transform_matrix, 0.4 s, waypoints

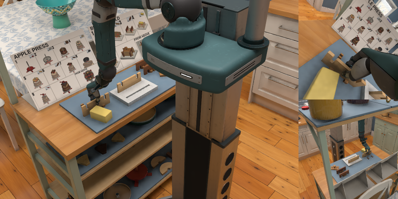R 76 -523 59, 0 0 -100, 0 -100 0, 5, tips 15 35 124, 21 55 126, 5 56 125. Base. Camera 731 578 961, -55 -60 -59, -72 70 -4
matrix: 1.000 0.003 -0.001 0.076 0.003 -1.000 -0.001 -0.523 -0.001 0.001 -1.000 0.059; gripper: 0.005; thumb: 0.015 0.035 0.124; index: 0.021 0.055 0.126; middle: 0.005 0.056 0.125
base: 0.000 0.000 0.000

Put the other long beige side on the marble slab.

matrix: 1.000 0.002 -0.005 0.079 0.002 -1.000 -0.001 -0.523 -0.005 0.001 -1.000 0.061; gripper: 0.000; thumb: 0.017 0.051 0.119; index: 0.020 0.043 0.121; middle: 0.005 0.051 0.123
base: 0.001 0.000 0.001
